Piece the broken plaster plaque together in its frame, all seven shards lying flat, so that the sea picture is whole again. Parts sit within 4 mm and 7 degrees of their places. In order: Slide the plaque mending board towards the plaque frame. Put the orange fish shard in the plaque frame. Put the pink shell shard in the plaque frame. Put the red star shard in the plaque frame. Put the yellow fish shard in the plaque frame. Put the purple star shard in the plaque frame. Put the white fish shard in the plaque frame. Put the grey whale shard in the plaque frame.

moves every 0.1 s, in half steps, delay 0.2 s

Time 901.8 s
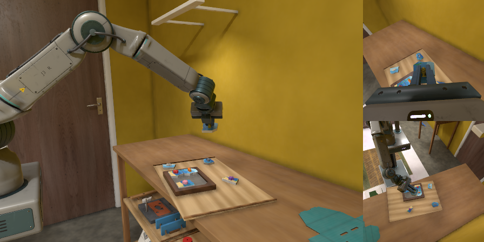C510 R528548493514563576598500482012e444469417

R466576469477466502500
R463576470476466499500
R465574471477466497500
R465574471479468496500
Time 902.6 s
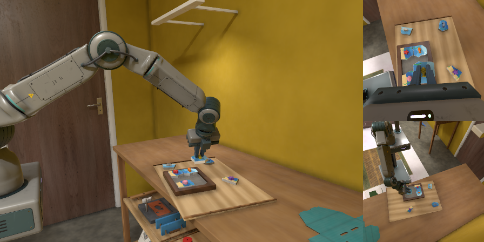C510 R516577482485584553596500527012e451480424

R499564497
R501546498500500500500
R498530499
R499514497
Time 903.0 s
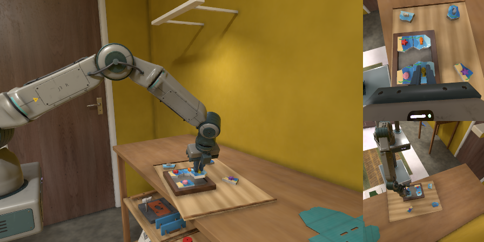C510 R515591481483586549595500532012e454488427

hold
R498500499
hold
hold
hold
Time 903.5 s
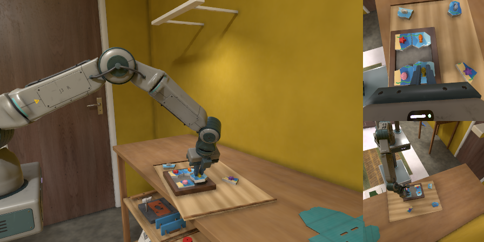C510 R515594481483586549595500532012e455490427

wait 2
R497502496
R496504496
R496510496
R496514498
R496514498
R496512498
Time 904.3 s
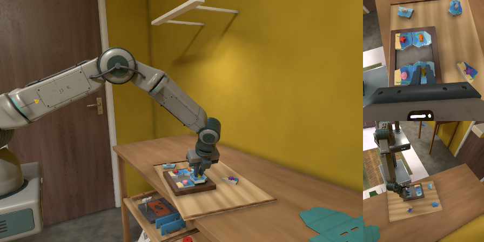C510 R515594480483586549595500532012e455490427

R498508495
R500506496
R500506496
R499506497
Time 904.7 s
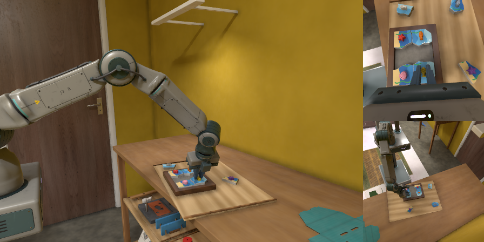C510 R515597480483586549595500532012e456492427

hold
hold
R499502497500500500514
R499502497500500500509
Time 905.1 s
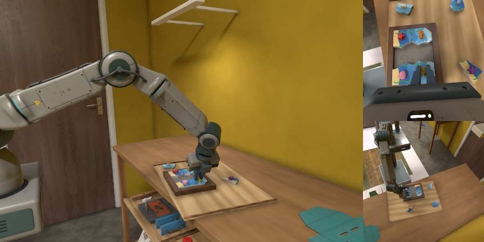C510 R515598480483585549595500532012e456493427

hold
hold
R497494501
R500482500
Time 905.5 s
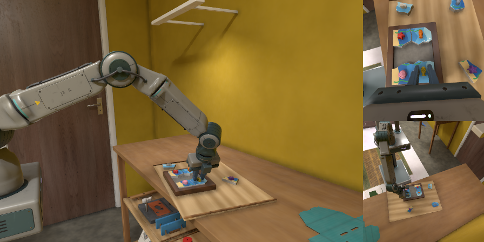C510 R515598479483585549595500532021e456493427

R515466501500508500500
R538452504500518500500
R563456509500528500516
R580470514500536500500
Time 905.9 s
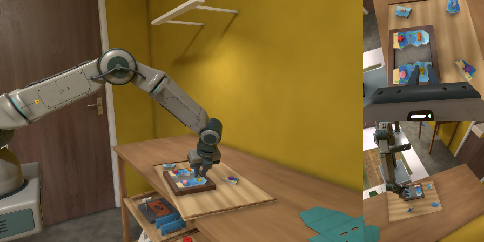C510 R517593480485586550596500528021e455491427

R589490514500540500500
R592500513501542498500
R585512509501540498500
R574526508501534498500
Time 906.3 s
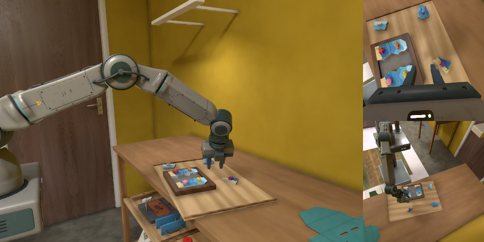C510 R534588482497586551600501504037e456495429

R554534505500524500500
R528532503500514500500
R509520500
hold
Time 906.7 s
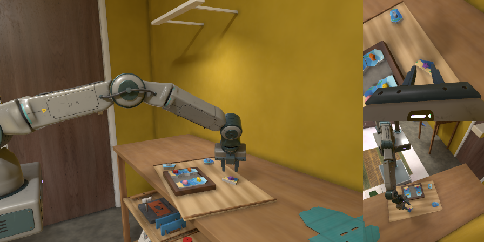C510 R548593483508586551599501483037e460508432

hold
hold
hold
hold
R500510504501500498500
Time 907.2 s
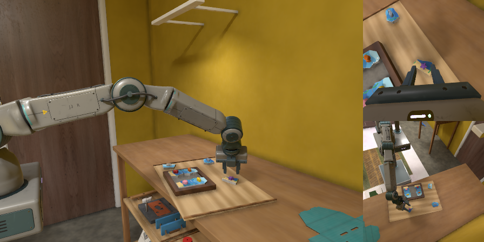C510 R548594483509586551598501482037e460511432

R501520512
R500528513
R497528510
R496526504
R496522504
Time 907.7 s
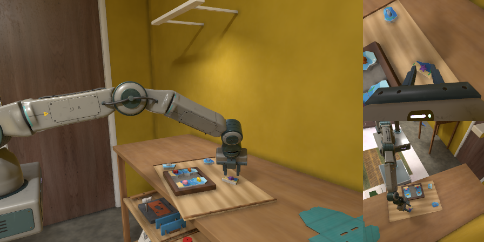C510 R549597485509585551598500482037e461515433

R495514502
R496506498
R496506498
R496506498500502500463
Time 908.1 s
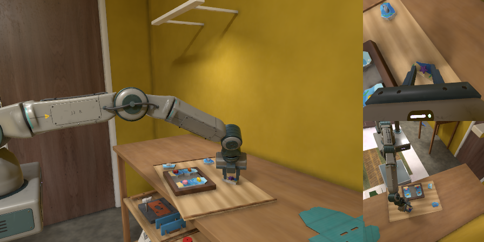C510 R549601487509585551598500482037e461518434

hold
R496506498498500499500
hold
hold
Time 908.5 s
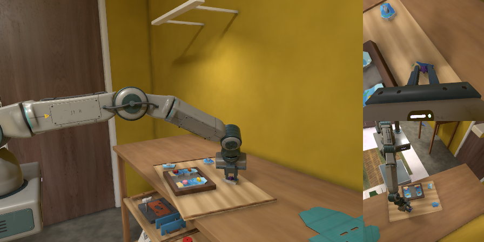C510 R549601487510585551598500481021e461518434

hold
R496494496
R491480495500502500500
R476456495500506500500
R453440496500510500500e477396497
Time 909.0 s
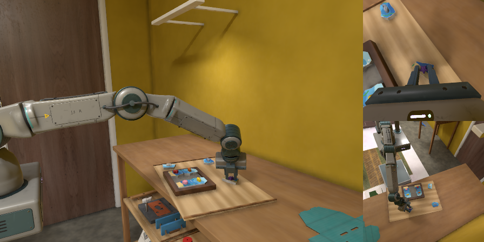C510 R548601486510586551598500482021e461517434

R426440496500516500500e460368495
R406452495500520500500
R397472495500522500500
R396488492500524500500
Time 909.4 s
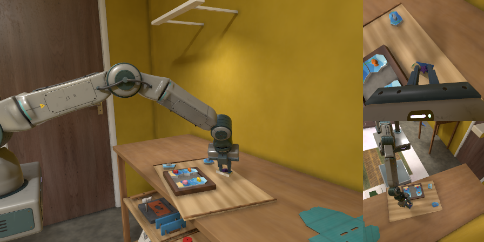C510 R540591486513585550597500475021e456497433

R396502492499524502500
R394504491499524502500
R394508491499524502500
R398512489500524500500
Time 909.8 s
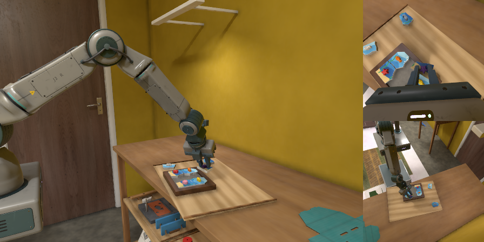C510 R520588485522585548591499459021e446476431

R411524491500520500500
R429530493499514502500e546536396
R459528497502508501500e538540434
R480520503e522528475
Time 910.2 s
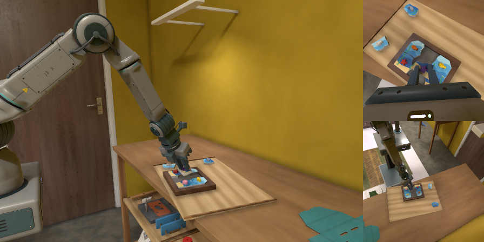C510 R500590483530585543583499445021e444470417

R492510503e511514496
Re504504506
hold
hold
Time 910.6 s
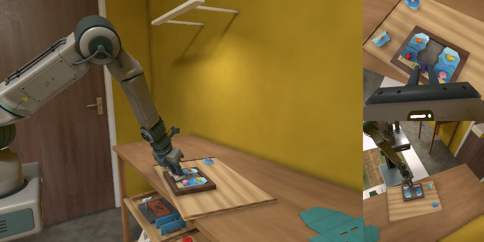C510 R495594483531585542581500442021e450476407

hold
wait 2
R497504496
hold
hold
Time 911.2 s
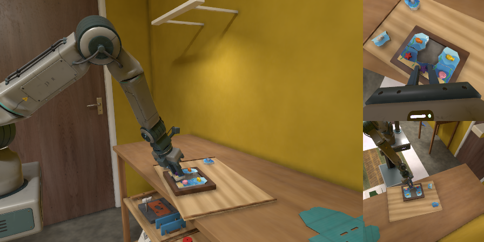C510 R495594483531585542581500442021e450476407

hold
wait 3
R496502500
R496506500500502500500
R496510500
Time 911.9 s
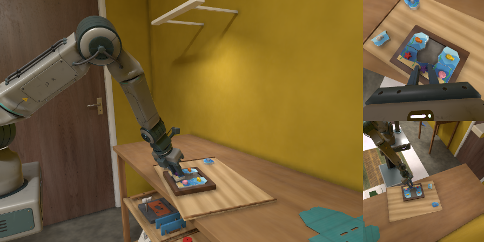C510 R495594483531585542581500442021e450476406

R496514498
R496514498
R497512496
R496510498
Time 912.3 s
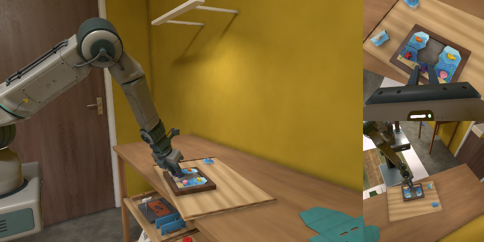C510 R495596483531585542581500441021e451478406

hold
R496506498
R497506496
hold
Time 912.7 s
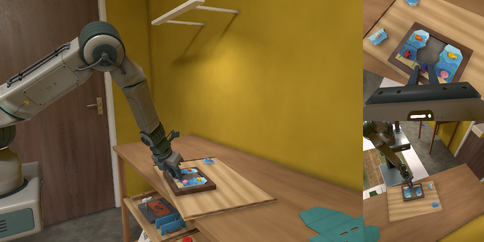C510 R495597483531585542581499441021e453480405

hold
hold
R498502499500500500515
R498502499500500500509
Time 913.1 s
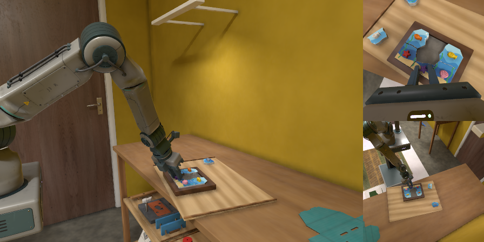C510 R495598483531585542581500441021e453480404

hold
hold
R496500498
R496490500
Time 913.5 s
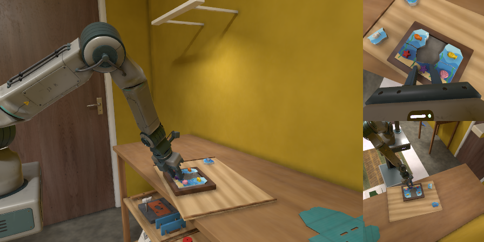C510 R495598483531585542581500441030e453480404

R496480503500498500500
R493468514500494500500
R488466532500486500509
R479476563500476500500
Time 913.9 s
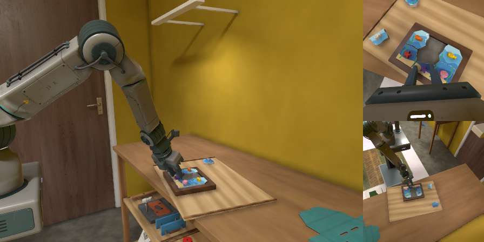C510 R495596483531585542581500442030e452478406

R472490591500466500500
R467500609500460500500
R466500611500458500500
R466504606500458500500
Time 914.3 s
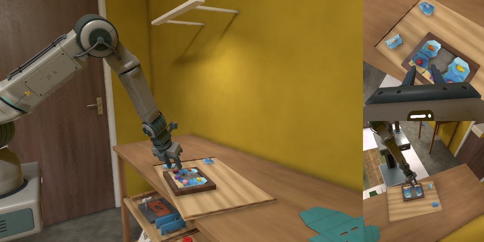C510 R492591495523585546589500455039e444470423

R467506604500460500500
R474516596500464500500
R481524582500470500500
R488526550500480500500
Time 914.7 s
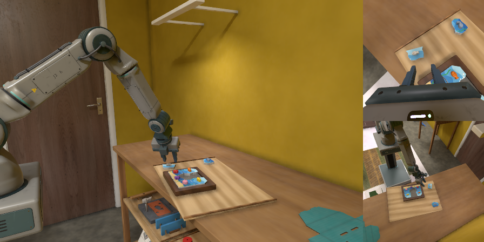C510 R486591517509585551598500482039e436474447

R493520523
hold
R498504499
hold
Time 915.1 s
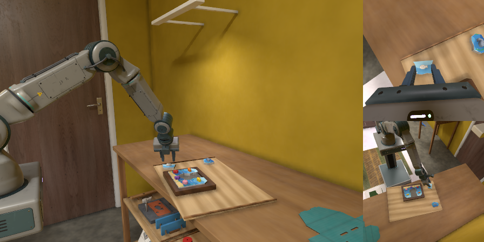C510 R483595530501586552600501498039e435481455

hold
R498500499
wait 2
R498500499
hold
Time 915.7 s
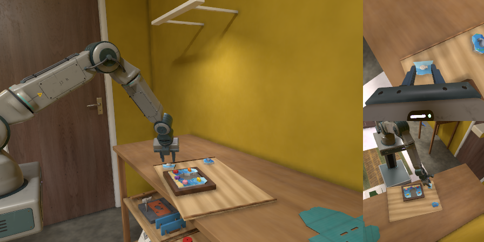C510 R483596530501586552600501497039e436482455

R500500500
hold
R498500499
hold
R497504501
R497510505
R495516509
R495518509
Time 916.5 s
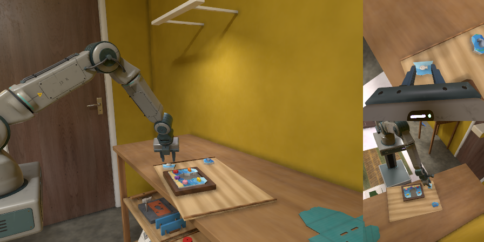C510 R483596530501586552600501497039e436482456

R497518505
R499516502499498497500
R498512499
R496506498500500500500
